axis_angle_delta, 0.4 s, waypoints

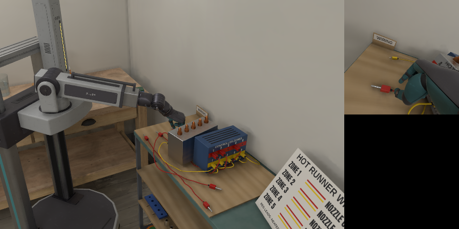R 589 322 914, -12 19 -97, 83 55 0, 2, tips 15 32 122, 16 63 122, 6 36 87, -9 31 78, -18 32 70. Base. Camera 1206 -1182 1884, -35 80 -48, 92 40 1

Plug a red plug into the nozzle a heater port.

position: -0.3 0.3 -1.9; rotation: 0.03 0.04 1.00 18.5; gripper: 0.2; thumb: 0.0 0.0 0.0; index: 0.0 0.0 0.0; middle: 0.0 0.0 0.0; ring: 0.0 0.0 -0.1; little: 0.1 0.0 0.0
base: 0.0 0.0 0.0
